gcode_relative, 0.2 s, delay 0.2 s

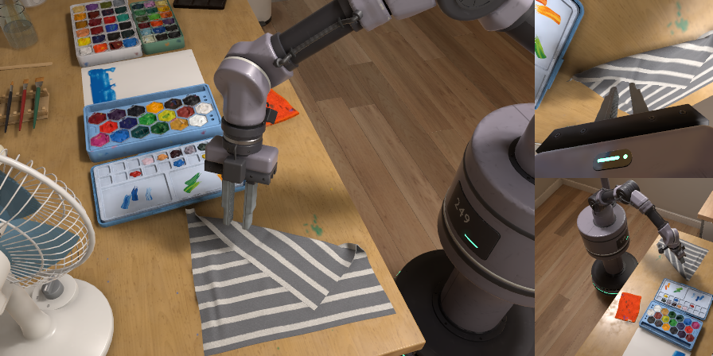R 619 -58 824, 15 24 -96, -84 54 0, 24. Camera 703 443 1480, -18 -65 -74, -96 27 0

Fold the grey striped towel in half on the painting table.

G91 G1 X-25.1 Y40.5 Z-10.1 A-12.3 B9.0 C-3.7 S23.7
